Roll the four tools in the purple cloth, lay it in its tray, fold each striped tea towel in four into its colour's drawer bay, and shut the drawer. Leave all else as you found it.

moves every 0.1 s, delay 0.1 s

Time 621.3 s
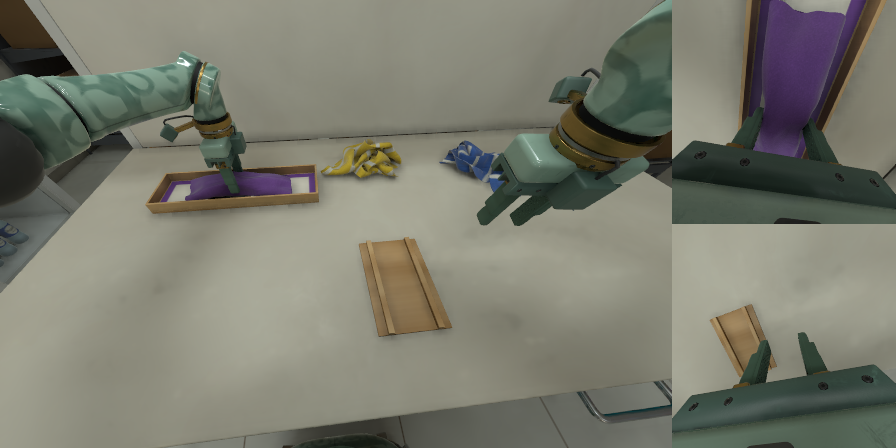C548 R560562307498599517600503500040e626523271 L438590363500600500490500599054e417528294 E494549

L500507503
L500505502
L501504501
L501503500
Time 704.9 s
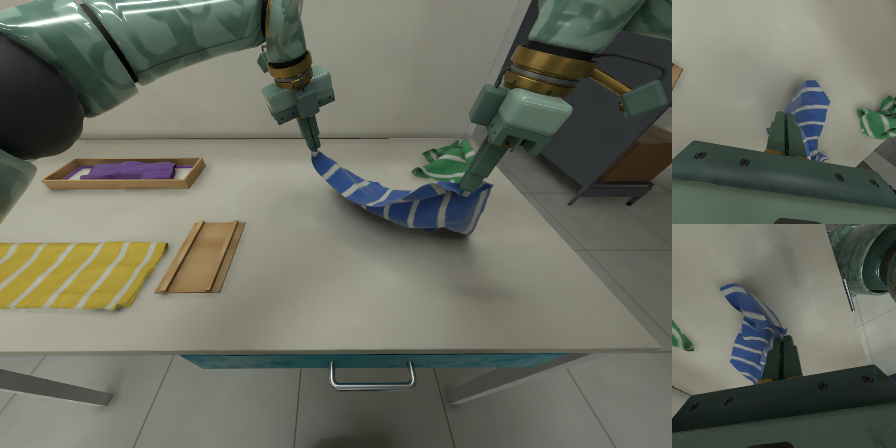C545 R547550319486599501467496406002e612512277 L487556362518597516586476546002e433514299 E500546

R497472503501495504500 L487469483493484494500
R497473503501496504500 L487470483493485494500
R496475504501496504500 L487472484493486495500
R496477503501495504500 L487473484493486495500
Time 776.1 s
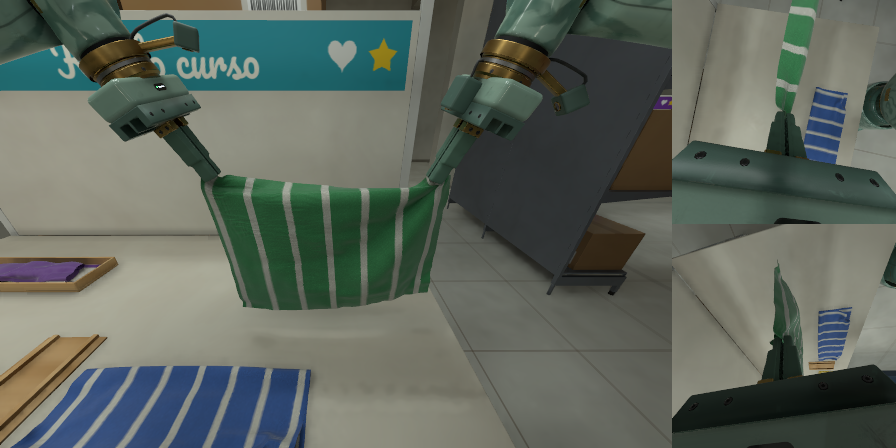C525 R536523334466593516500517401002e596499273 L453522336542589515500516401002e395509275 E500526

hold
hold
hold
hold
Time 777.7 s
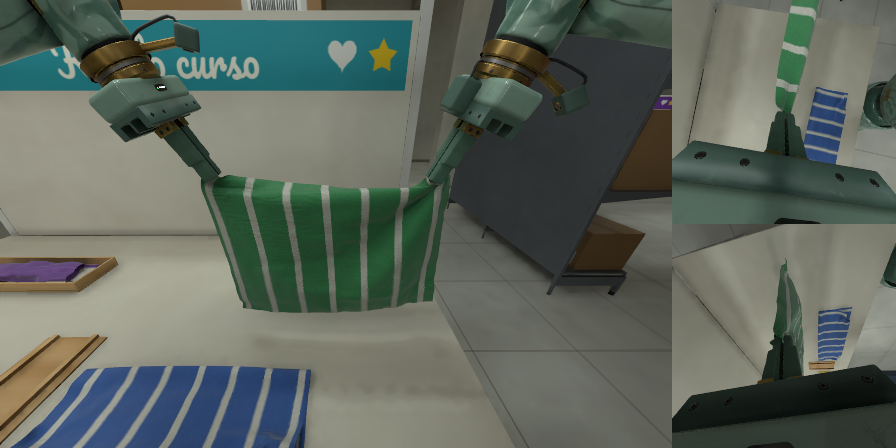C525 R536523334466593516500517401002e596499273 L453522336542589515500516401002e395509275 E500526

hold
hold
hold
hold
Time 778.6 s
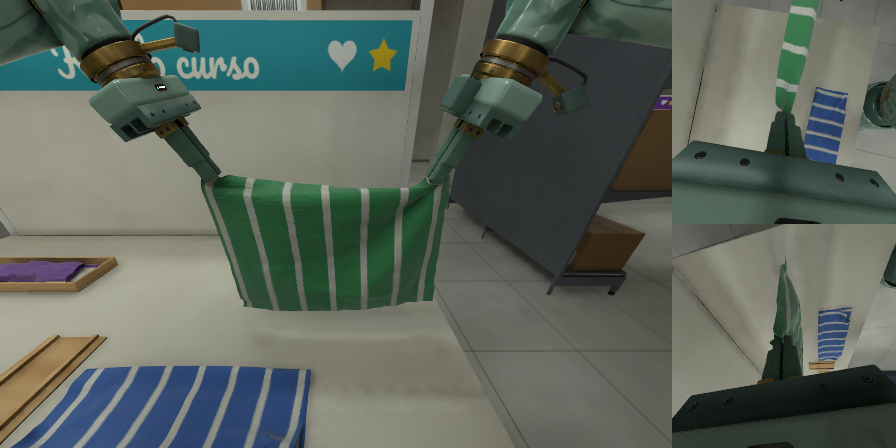C525 R536523334466593516500517401002e596499273 L453522336542589515500516401002e395509275 E500526

R502514480e518504489 L497510478
R503516479e518505489 L497512477
R503518483 L498515481e484508489
R502519488 L499516486
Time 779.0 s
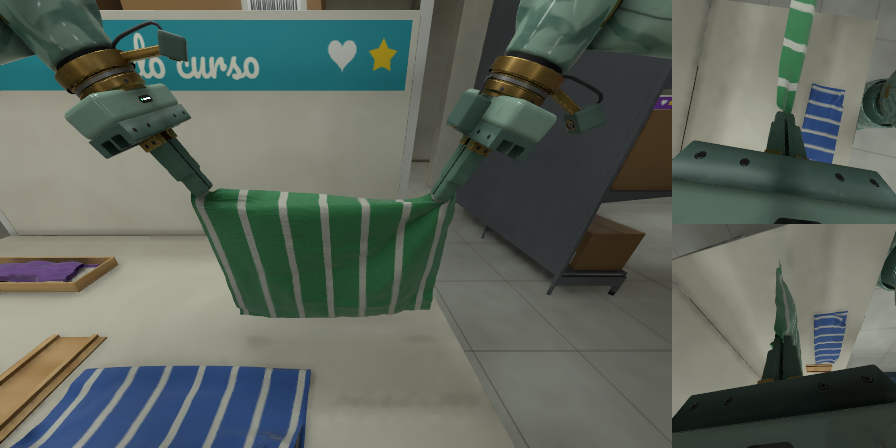C525 R536528327466592517500517402002e602501270 L452526328541590516500518402002e388512271 E500526

R501520495 L499517493
R501520500 L499519500
R500521505 L500521505
R501520508501500500500 L499520507
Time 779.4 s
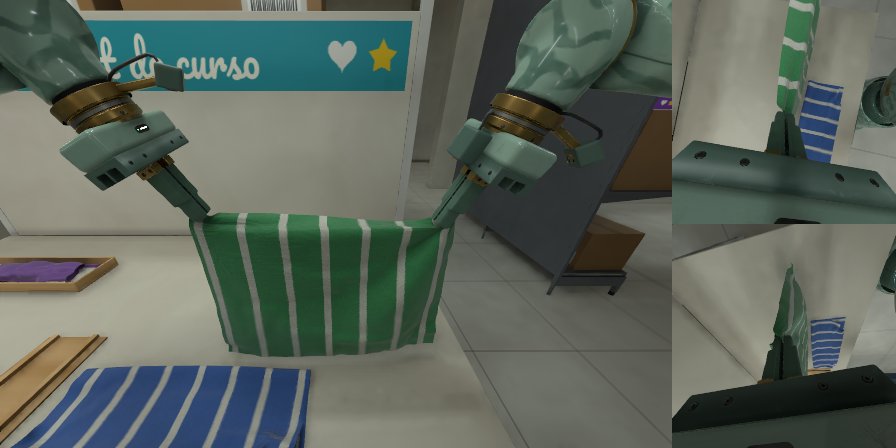C525 R537537325466593516500517401002e607505269 L452534325542590515500517401002e384516269 E500526

R501519512 L499519511501500500500
R501518516502500499500 L500517517502500500500
R500517522503500499500 L500517523503500500500
R500515527504500500500 L499517526504500500500
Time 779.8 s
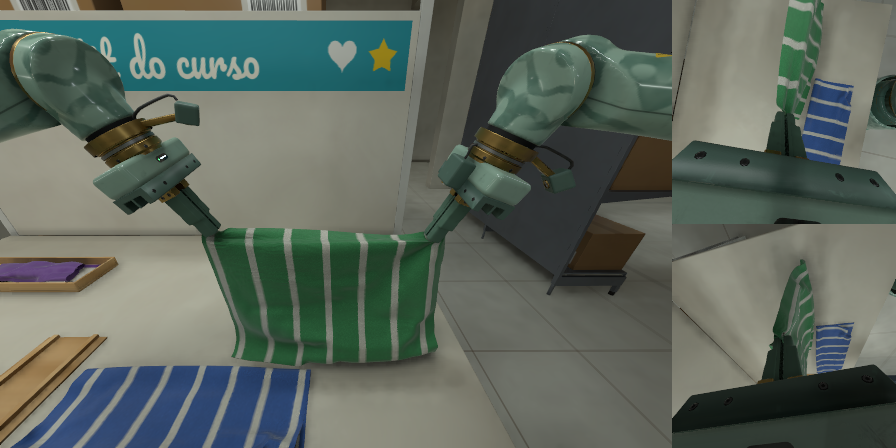C525 R537546330466592517500518402002e607509272 L452542330542589516500518402002e384521271 E500526

R500514528504500500500 L499516528504500500500
R501514528505500500500 L499515528504500501500
R501515527505500500500 L499514526504499501500
R501515525504500500500 L500513524504499500500
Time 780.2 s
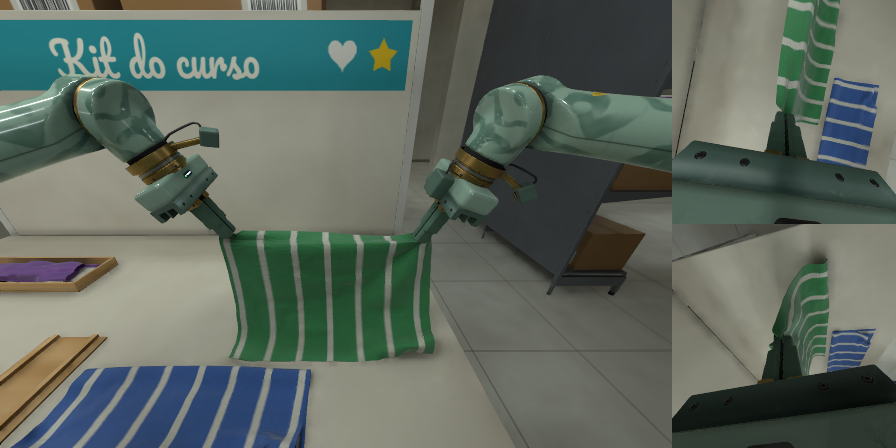C525 R537552342466591522500523403002e604513277 L452549342542589520499523403002e387524276 E500526

R500515524504500500500 L499513523504500500500
R500514524504500500500 L499514522504500500500
R500514523503500500500 L499514522504500500500
R501514522503500500500 L498514522503500500500
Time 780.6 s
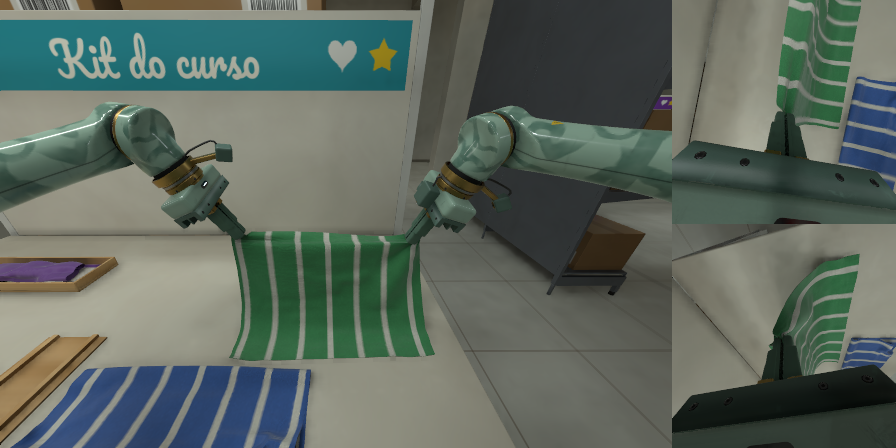C525 R537560354466590527500528404002e599518283 L452556353542587525499528404002e391528281 E500526

R501514522504500500500 L498515523503500500500
R502515523504501499500 L499515524503499500500
R501518526504501499500 L500517527504499500500
R501520530504500500500 L500519529504500501500
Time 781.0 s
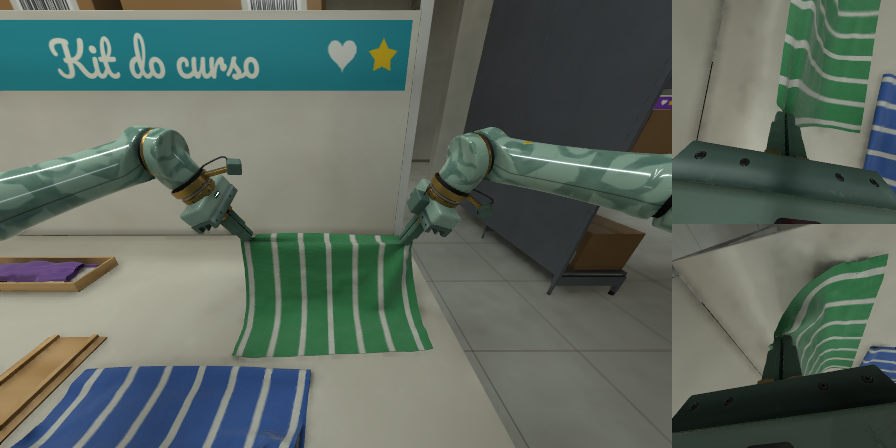C525 R537566362466589530500532405002e597522286 L451562362542586528499531405002e394531284 E500526

R501522530503500500500 L501522530504500501500
R501521529503500500500 L501521529
R500516523503501500500 L500516523503499500500
R501511516503501500500 L500510516
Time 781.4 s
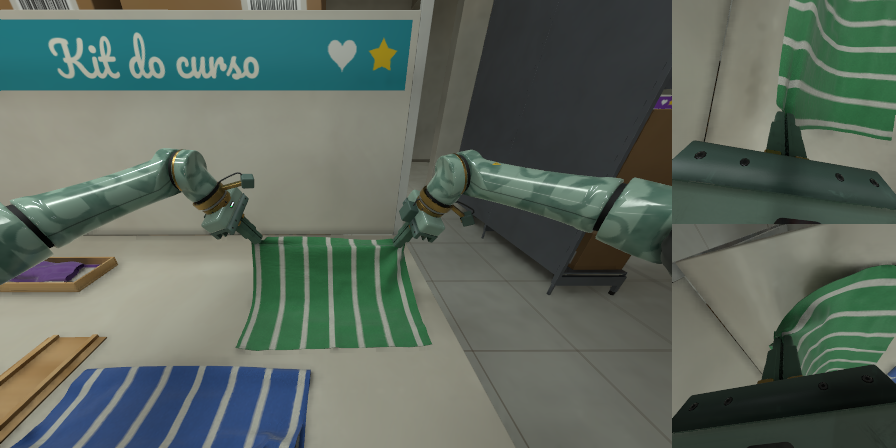C525 R537575375465588533500535406002e589529292 L452572374542585531499535406002e402536290 E500526

R501505507 L500504508
hold
L499499499
hold
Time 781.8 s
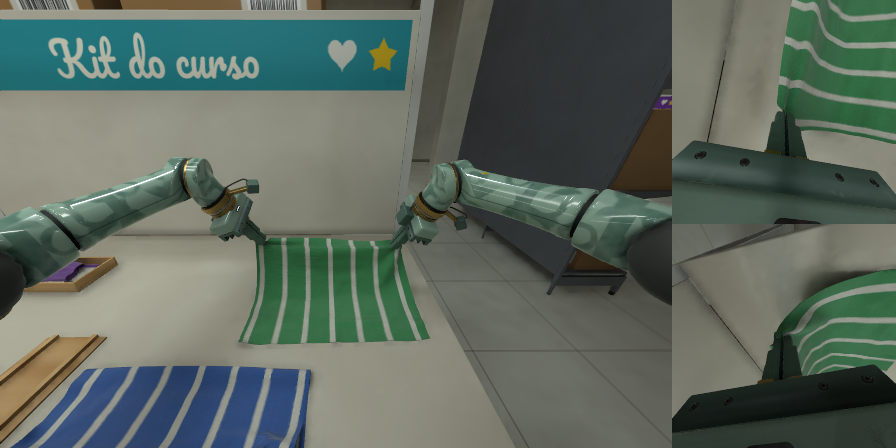C525 R537579379466587535500537407002e586532294 L452575379542585533500537407002e405538292 E500526

hold
hold
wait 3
R501497496 L500498495
R501496491 L500497490501500500500
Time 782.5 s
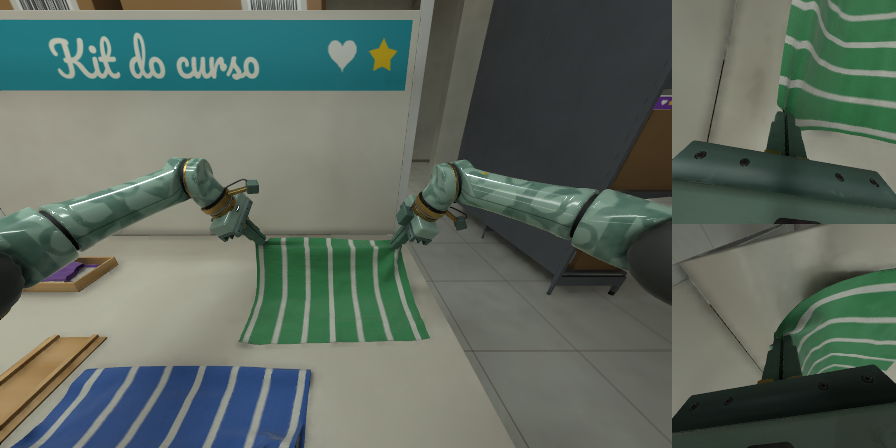C525 R537579379466587535500537407002e586531294 L452575379542585533500537407002e405538292 E500526

R502496486 L500496484
R502496483 L501496481
R502497482 L500497480
R502498481 L499498479
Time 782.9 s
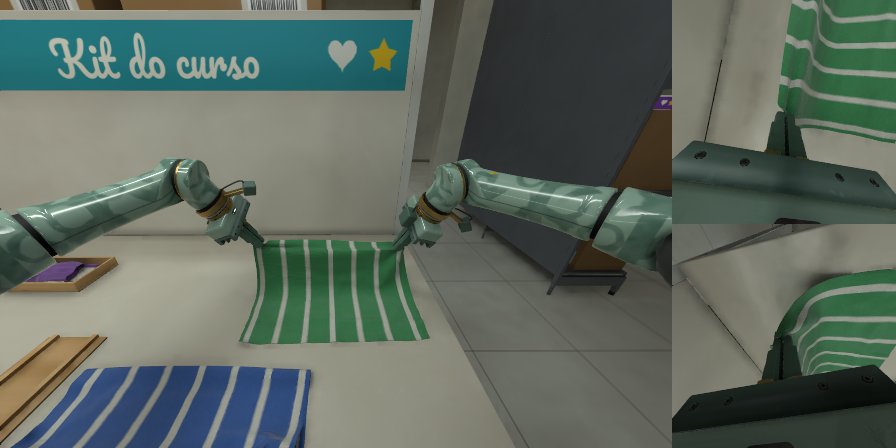C525 R538577374466587536499538407002e592530291 L452574373542584534500538407002e399538289 E500526

R501499481e514493491 L499500478500500500500
R501501482501499499500 L499502478501500500500
R501504482 L499505478
R501506481502500500500 L500507477501500500500
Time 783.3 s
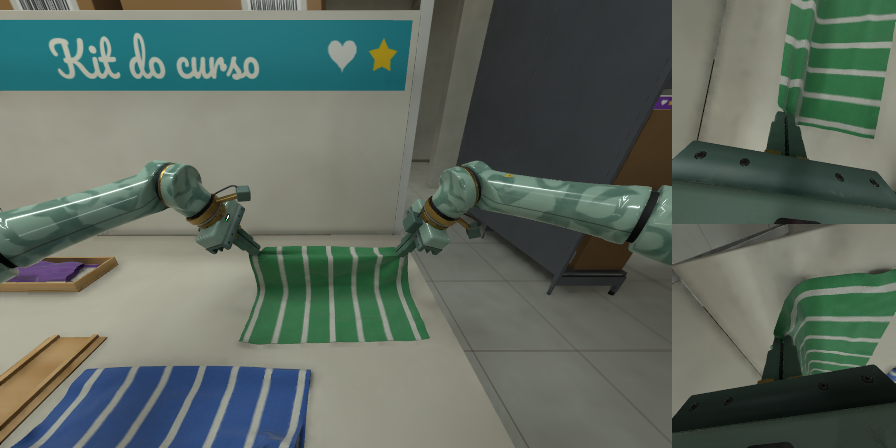C525 R538578366466587536500539408002e599528287 L452574364542584535500539408002e390539282 E500526

R501508480 L500508477502500500500e483503486
R500509479502500500500 L499509477e483501484
R500511479502500500500 L499513476502501500500
R500512478502500500500 L499516475502501500500
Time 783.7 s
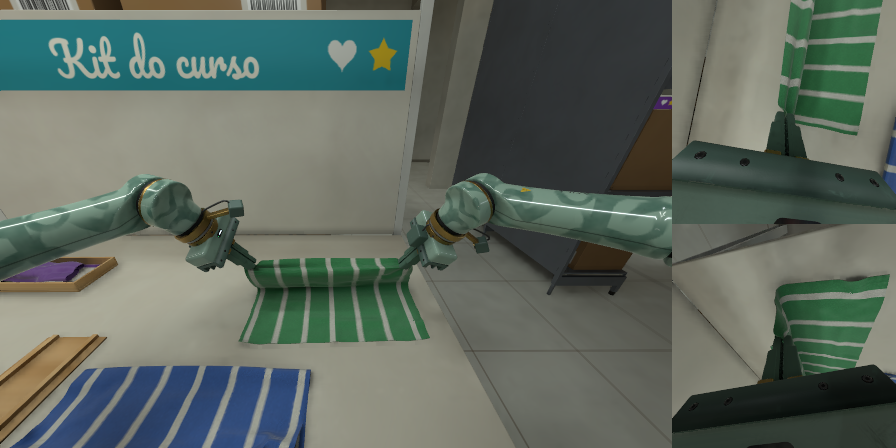C525 R538581359466586538500541409002e604528283 L452578355542583537500541409002e384539278 E500526

R501516477502500499500 L499519474502500500500
R502518477502500499500 L499521474502500500500
R501518479503500500500 L500521475502500500500
R500517481503500500500 L500520477502500500500
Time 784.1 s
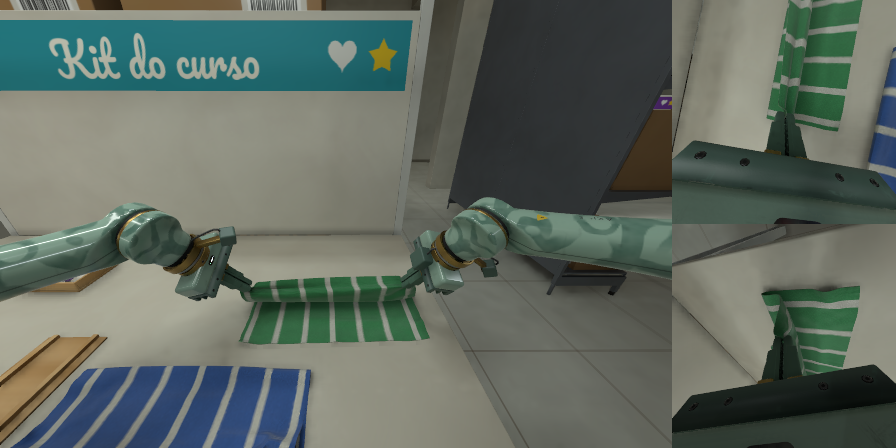C525 R538587350466585541500544410002e610530279 L452586345542582540500544410002e378543271 E500526

R500517482502500500500 L500520480502500500500
R500517484502500500500 L499519483502500500500
R501517486 L500520485
R501515489 L500519486
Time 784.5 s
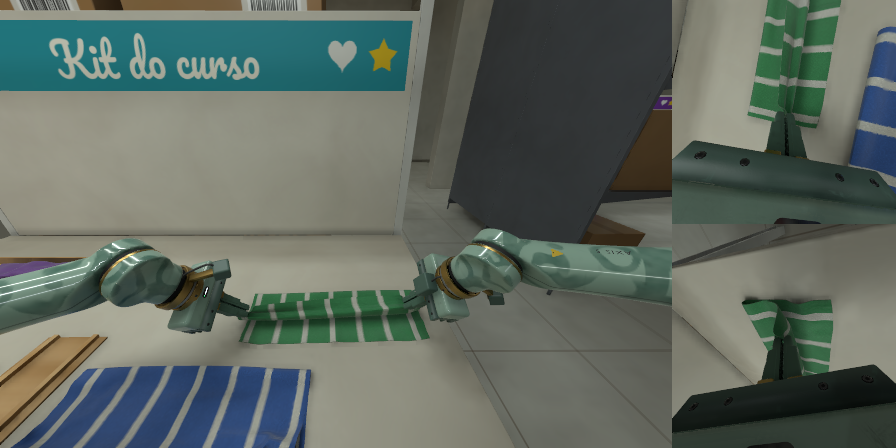C525 R538595342466583544500547412002e614534277 L452594337542580542500547412002e374547265 E500526

R501513491 L500516489
R500510493 L500512492
R500505496e500499500 L500506495
hold
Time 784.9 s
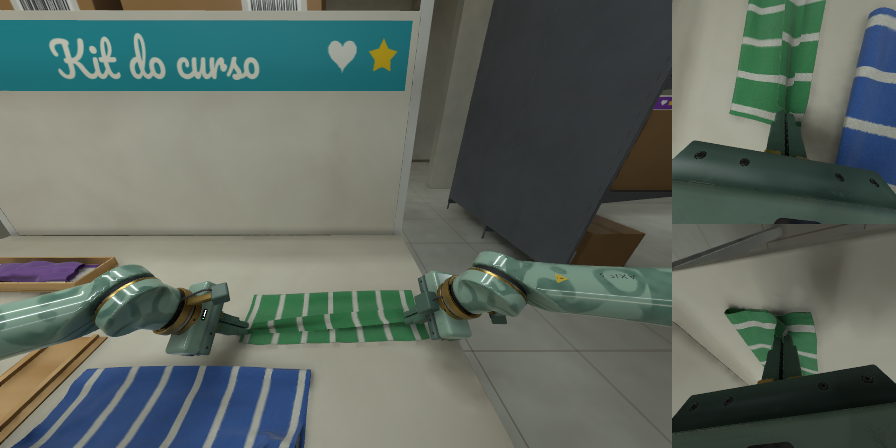C525 R538601338466583545500547412002e616536276 L452602332542580542500547412002e372551263 E500526

hold
hold
R500500499494501499514 L500500500495499502515
R500500499488501498507 L500500500489498503507
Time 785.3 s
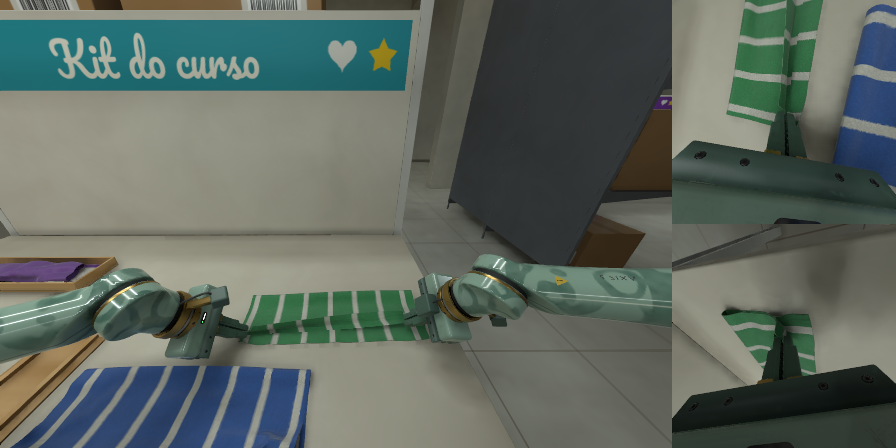C525 R538601338466583545500547412002e615536276 L452601332542580542500547412002e372550263 E500526

R499500500485501498500 L502499500485498504500e513489519
R499500499484501497504 L502499500484499504511
R500499497484501497500 L501499499484499504500
R500500497485501497508 L500499498485499503510
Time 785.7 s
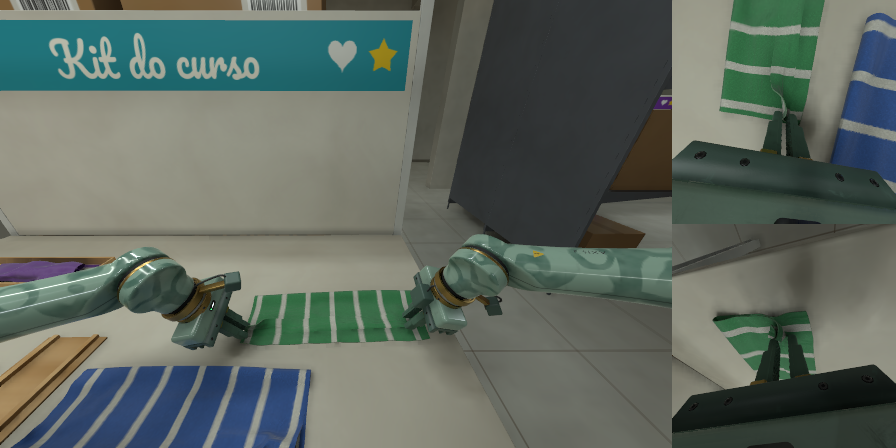C525 R538602338469591527500529404018e610533280 L452602332537589527500529404016e377547270 E500526

R500500497488500498500 L500499497488499502500
R500500495490500498500 L500499496490500502500
R500499490493500499500 L500499493493500501500
R500499486 L501499489
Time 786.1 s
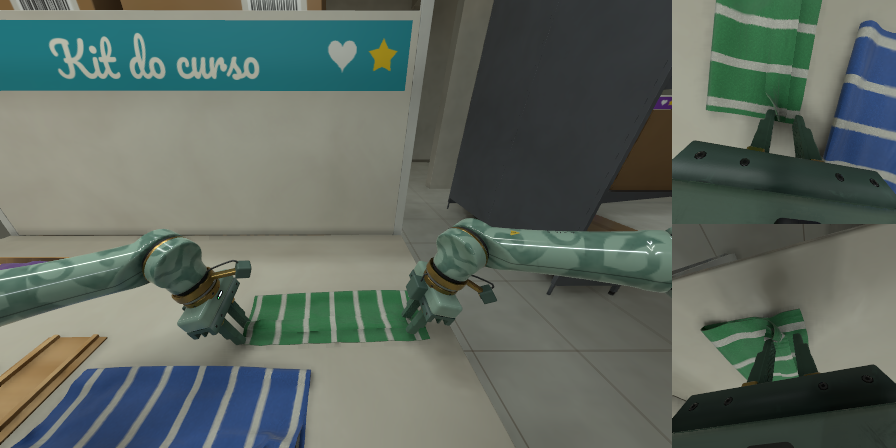C525 R538602336473596508500509400026e605532284 L452602331534594508500509400026e382545275 E500526

R501498481498500500500 L500499485498500500500
R502498478 L500498482
R502498479 L499497483499500500500
R503497482499500500500 L498496484
